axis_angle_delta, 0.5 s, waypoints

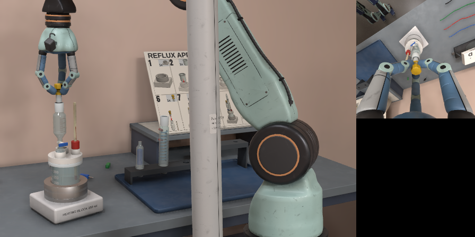R 436 326 1205, 2 0 -100, 83 56 2, 11, tips 0 -13 145, 11 7 145, -11 7 145. Base. Camera -776 640 1403, 86 -46 -21, -46 -89 3

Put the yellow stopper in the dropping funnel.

position: 0.1 0.0 -0.7; rotation: -0.25 0.95 -0.19 0.1; gripper: 0.0; thumb: 0.0 0.6 -0.3; index: -0.7 -0.3 -0.4; middle: 0.9 -0.5 -0.5
base: 0.0 0.0 0.0
